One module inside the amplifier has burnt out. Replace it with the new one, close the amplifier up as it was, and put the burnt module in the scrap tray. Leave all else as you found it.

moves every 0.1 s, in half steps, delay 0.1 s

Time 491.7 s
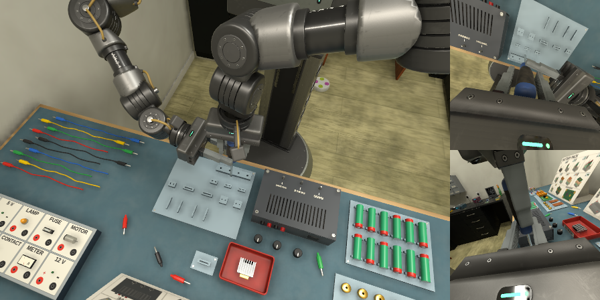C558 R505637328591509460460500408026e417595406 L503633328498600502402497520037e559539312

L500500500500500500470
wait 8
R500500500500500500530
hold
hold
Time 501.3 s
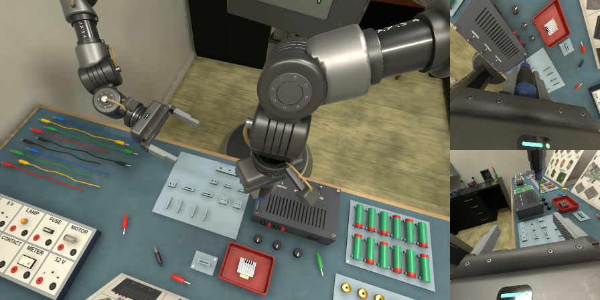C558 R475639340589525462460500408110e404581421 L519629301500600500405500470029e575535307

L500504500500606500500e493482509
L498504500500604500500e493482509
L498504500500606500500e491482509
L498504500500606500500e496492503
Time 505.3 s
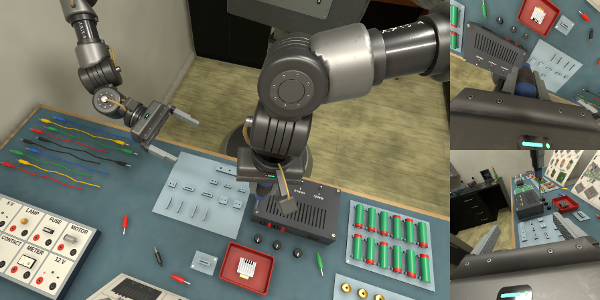C558 R475639340589525462460500408110e404581421 L518627301500600500400500498029e576537306

L504500500500392500500e500502500
L502498502500392500500e498494504
L500498502500392500500e498498502
L500498502500392500500e498502500
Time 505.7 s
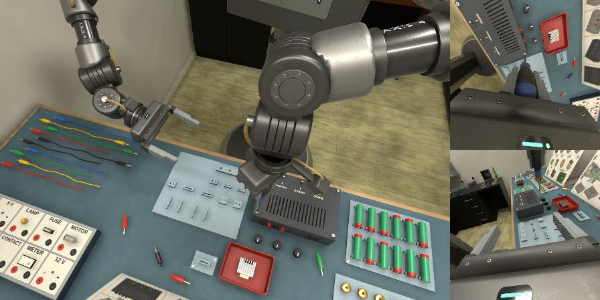C558 R475639340589525462460500408110e404581420 L519627301500600500427500431029e576537306

L500498500500392500500e500506498
L500500500500390500500e498496502
L500500500500394500500e498496502
L500500500500412500500e500502498
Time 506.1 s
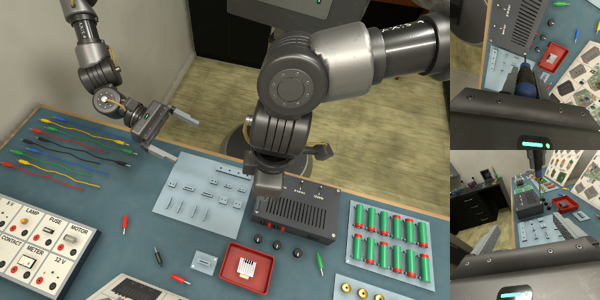C558 R475639340589525462460500408110e404581421 L518627301500600500484500401029e576537306

L500500500502434500500e502510496
L500500498502464500500
L502500500500486500500
hold
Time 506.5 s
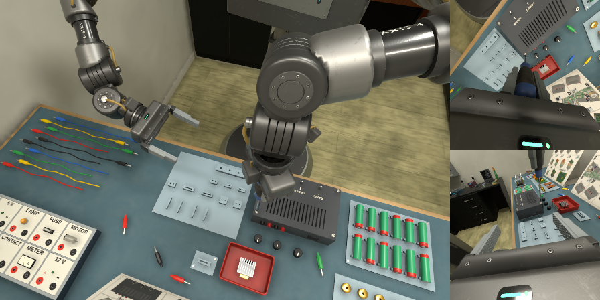C558 R475639340589525462460500408110e404581420 L518627301500600501531500405029e576538306

hold
hold
L500500500
hold
hold
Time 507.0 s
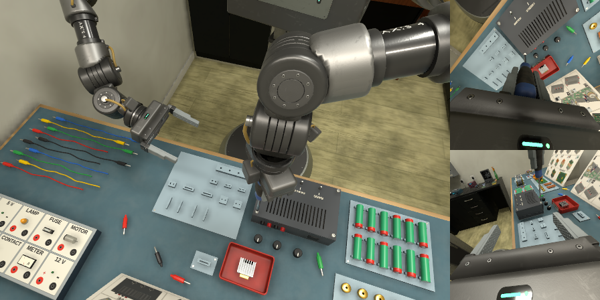C558 R475639340589525462460500408110e404581420 L518627301500600500532500405029e576538306

hold
hold
L500504502
L500508502
L500510502
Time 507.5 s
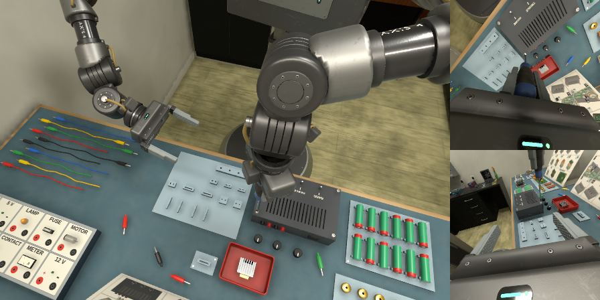C558 R475639340589525462460500408110e404581420 L518628301500600500532500405029e576538306

L500508500
hold
L500502498500502500500
L500502500500520500500
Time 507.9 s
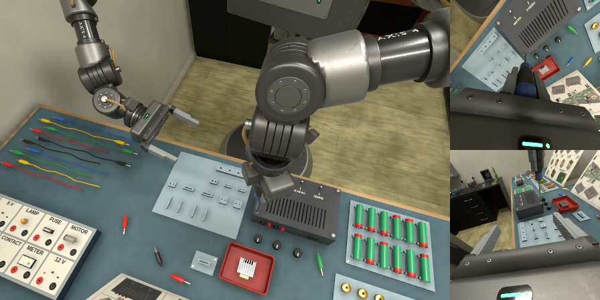C558 R475639340589525462460500408110e404581420 L518629302500600500532500405029e576539306

L500504500500542500500
L500504500500572500500
L500504500500594500500e495482507
L500504500500606500500e493478509
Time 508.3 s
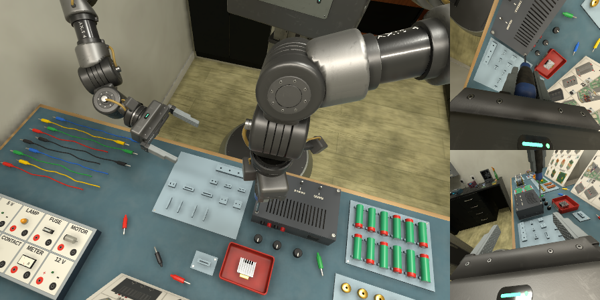C558 R475639340589525462460500408110e404581420 L518629301500600500498500400029e575538306

L500504500500612500500e493478509
L500504500500612500500e493480509
L498504498500610500500e493480509
L498504500500610502500e493480509
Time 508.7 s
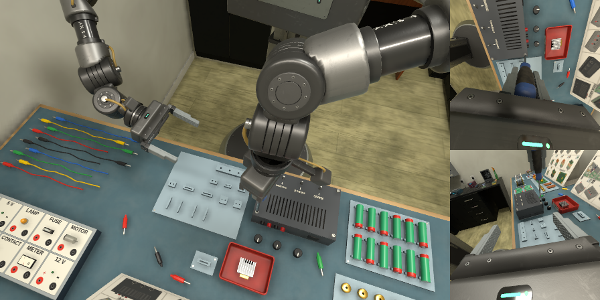C558 R475639340589525462460500408110e404581420 L518629301500600500431500427029e574534308

L498504500500610502500
L498504500500612502500e498494504
L498504500500610502500e498500502
L498504500500610502500e502504498
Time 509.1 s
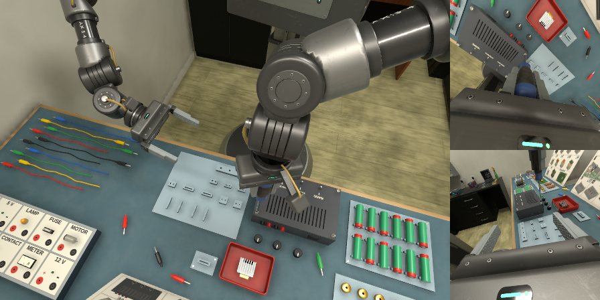C558 R475639340589525462461500408110e404581420 L518629301501600500400501493029e573530310

L498504500500608502500e502502496
L498504500500610502500e502500498
L500504500500610502500e504504497
L498504500500610502500
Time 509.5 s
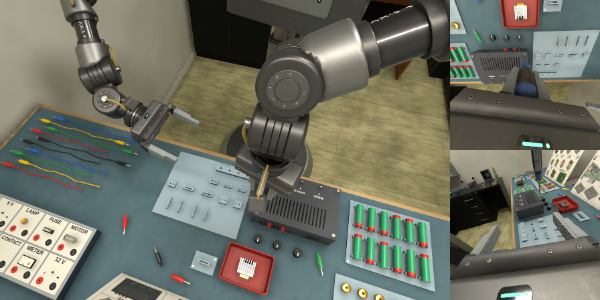C558 R475639340589525462460500408110e404580420 L518629301501600500421501562029e572530310

L498504500502612502500e504506497
L498504500502612502500e502502498
L500504502502608502500e504506497
L500504502502610502500e504504497
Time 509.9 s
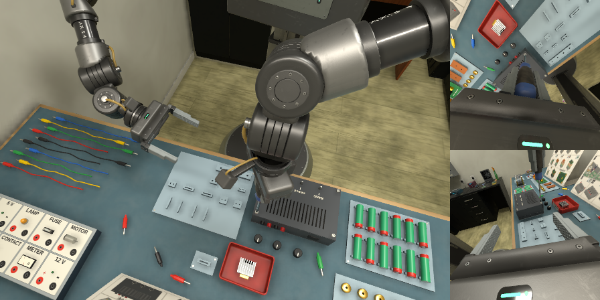C558 R475639340589525462460500408110e404581420 L518629301501600500475500597029e572530310

L500504502502610502500e502502498
L500504502502610502500e502504498
L498504502502610500500
L500504500502610500500e502506496
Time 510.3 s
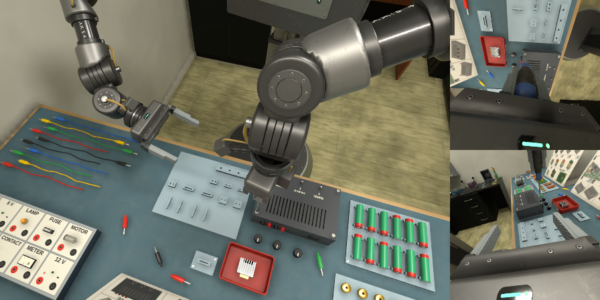C558 R475639340589525462460500408110e404581420 L518629301500600499547500588029e573530310

L500504500502606500500e502504496
L500502500502590500500
L500502500502566500500
L500498502500538500500
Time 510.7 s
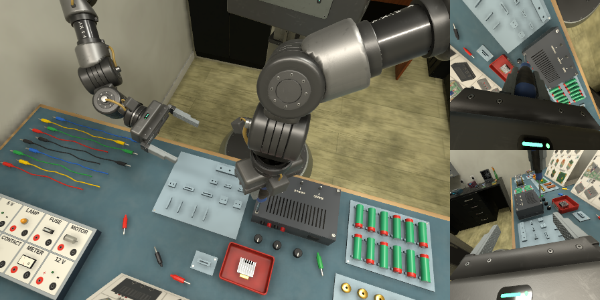C558 R475639340589525462460500408110e404581420 L518629301500600500595500533029e573530310

L500494502
L498490500
L498488500502496500500
L500490500500480500500
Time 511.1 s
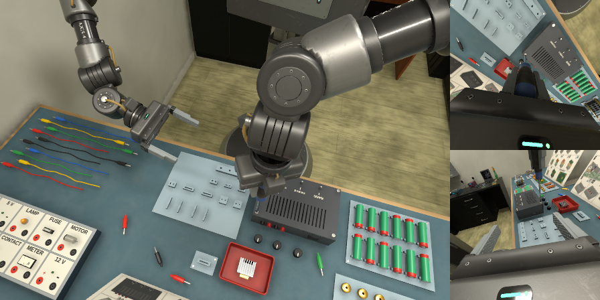C558 R475639340589525462460500408110e404581420 L518628301500600500598500522029e572528311

L502494500500458500500
L502498500500428500500
L500500500500406500500
L500500500500394500500
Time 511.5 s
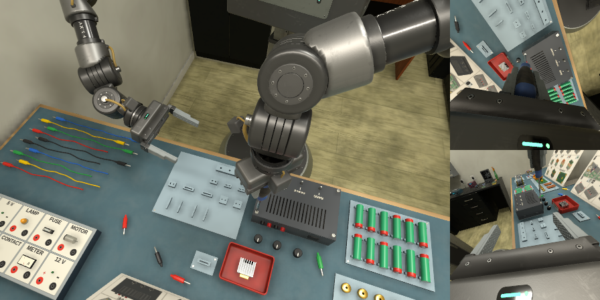C558 R475639340589525462460500408110e404581420 L518627301500600500584500555029e573529310

L500500502500394500500
L500498500500392500500
L502498500500392500500e507516493
L502500500500392500500e502506496
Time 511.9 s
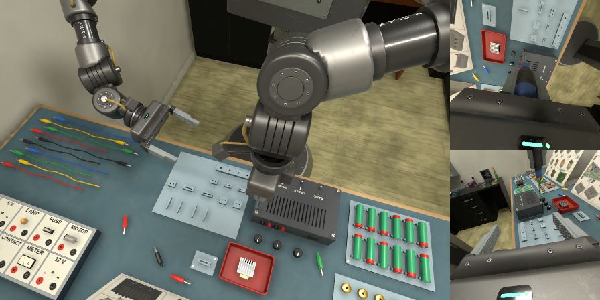C558 R475639340589525462460500408110e404581420 L518627301500600501526499597029e575534308

L500500500498392500500e500508498
L500500500498392500500e502514496
L500500502500392500500e505520493
L500498502500392500500e502508496
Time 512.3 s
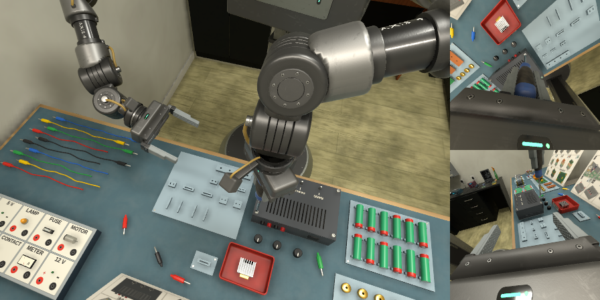C558 R475639340589525462460500408110e404581421 L518627301500600500454500589029e576536307

L502498502500392500500e500500500
L502500500500394500500e500502500
L500498500500392500500e500496502
L500498500500392500500e498498500
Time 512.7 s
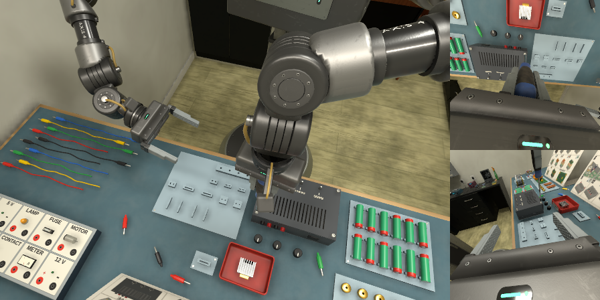C558 R475639340589525462460500408110e404581421 L518627301500600500406500535029e576537306

L500500500500390500500e500502500
L500500500500392500500e500498500
L502500500500392500500e500502500
L500496500500392500500e500496500
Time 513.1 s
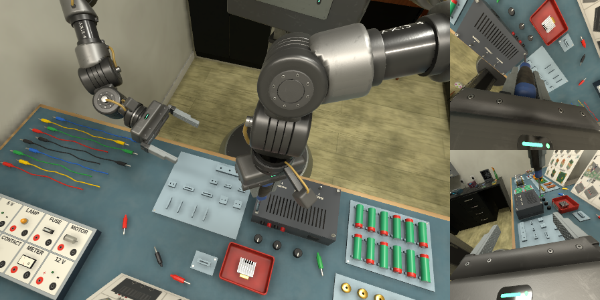C558 R475639340589525462460500408110e404581421 L518627301500600500408500462029e576537306

L502500502500392500500e500500500
L500498500500390500500e500498500
L500500500500392500500e498496502
L500500500500392500500e500502500
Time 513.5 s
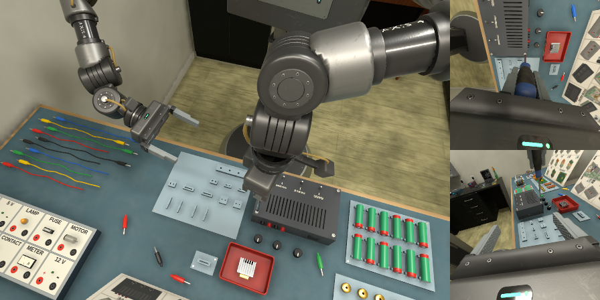C558 R475639340589525462460500408110e404581420 L518627301500600500457500410029e576537306

L500500500500394500500e500500500
L502500500500412500500e500496502
L500500500500434500500e500494502
L500500502500464500500
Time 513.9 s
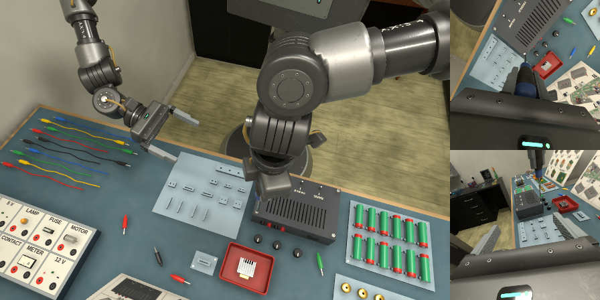C558 R475639340589525462460500408110e404581420 L518627301500600500521500402029e576537306

L500498500500486500500
hold
hold
L500504500
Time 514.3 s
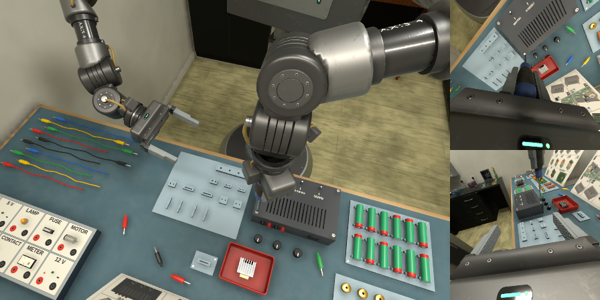C558 R475639340589525462460500408110e404581421 L518627301500600500532500405029e576537306

L500508500
L500510500
L502510500
L502508502
